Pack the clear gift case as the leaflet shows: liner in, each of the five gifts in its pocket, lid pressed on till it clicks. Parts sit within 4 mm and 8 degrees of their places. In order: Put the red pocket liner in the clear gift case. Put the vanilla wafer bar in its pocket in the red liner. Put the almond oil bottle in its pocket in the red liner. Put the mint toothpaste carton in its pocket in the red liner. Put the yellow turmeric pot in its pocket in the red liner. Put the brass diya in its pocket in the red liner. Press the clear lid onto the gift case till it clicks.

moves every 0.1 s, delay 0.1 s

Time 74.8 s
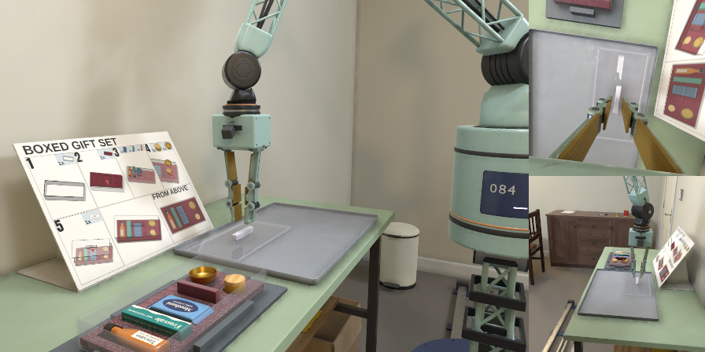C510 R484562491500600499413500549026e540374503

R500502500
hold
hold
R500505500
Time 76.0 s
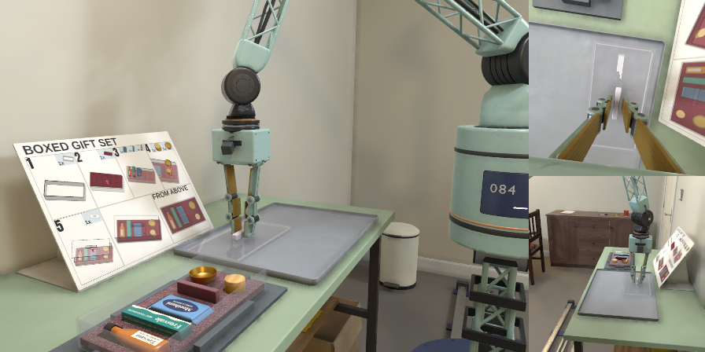C510 R484571491500600500413500549026e536381502

hold
hold
R500500500500500500474
hold
hold
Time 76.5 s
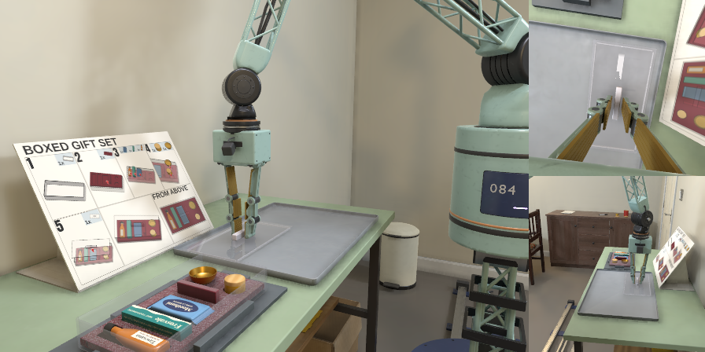C510 R484571491500600500413500549026e536381502

hold
hold
hold
hold
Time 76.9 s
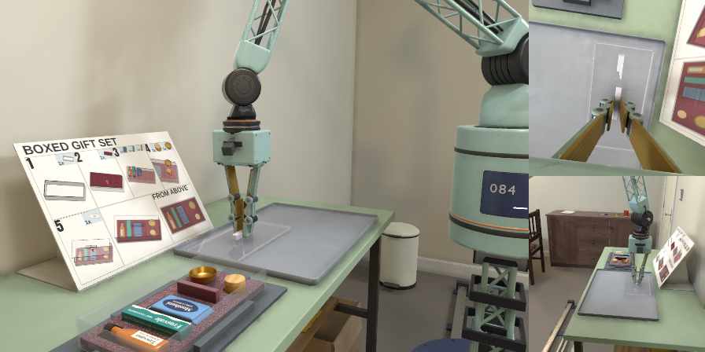C510 R484571491500600500413500549013e536381502

hold
R499493500
R499484500
R500473498
R499466493
R496463479
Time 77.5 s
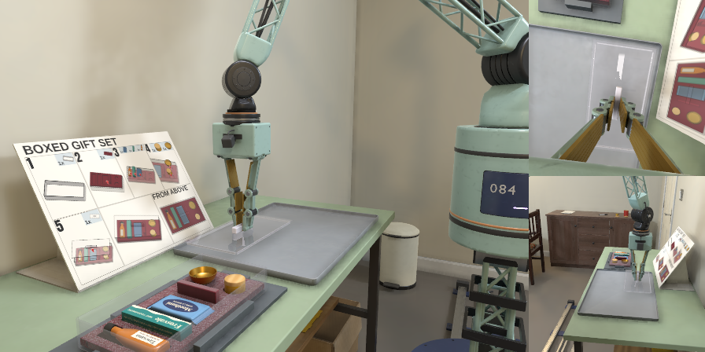C510 R484565491500600500413500549013e538376502

R494466466
R491477454
R490486448
R489494445
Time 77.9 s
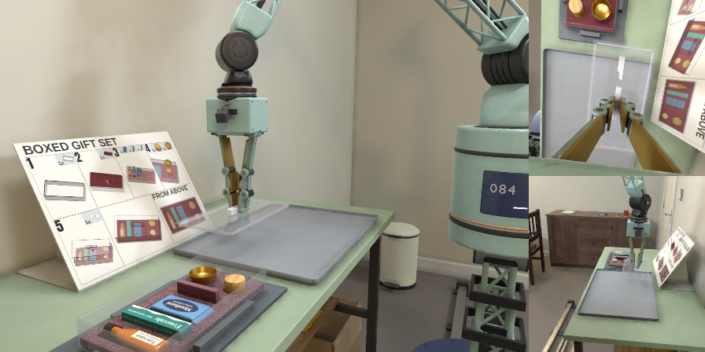C510 R482552478500600500413500549013e545369496

R489498445
R489500445
R489500445
R490500445
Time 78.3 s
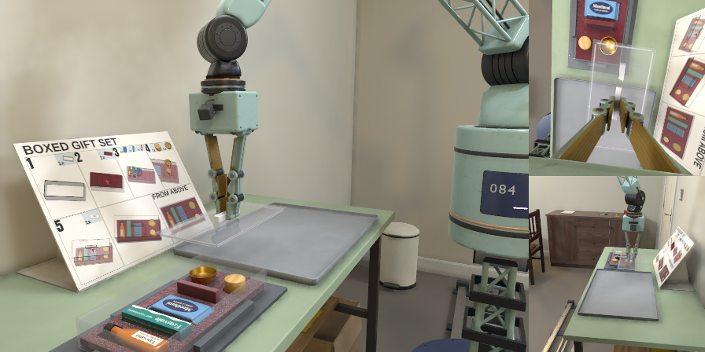C510 R477550456501600501413500549013e546374482

R490501445
R489500445
R489500445
R490500445
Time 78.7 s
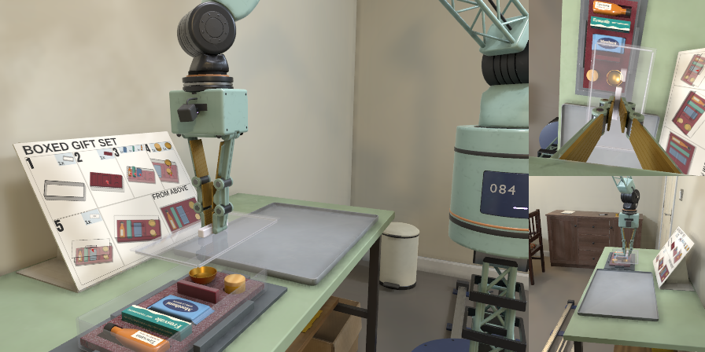C510 R473550430501600501413500549013e547384465

R490501447
R490502452
R492503458
R494505466
